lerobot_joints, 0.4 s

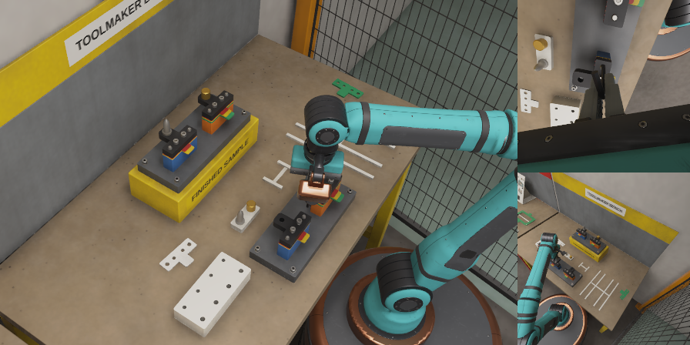R joints -25 -28 115 0 92 -82, 345 131 182, 0 0 -100, -96 -29 0, 6. Camera 147 1043 1292, 22 -62 -76, -91 -41 7
{"j1.pos": -24.9, "j2.pos": -27.5, "j3.pos": 115.1, "j4.pos": -0.1, "j5.pos": 92.1, "j6.pos": -82.0, "grip.pos": 5}

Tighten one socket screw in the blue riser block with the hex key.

{"j1.pos": -27.3, "j2.pos": -26.5, "j3.pos": 114.4, "j4.pos": 0.4, "j5.pos": 91.8, "j6.pos": -99.4, "grip.pos": 0}
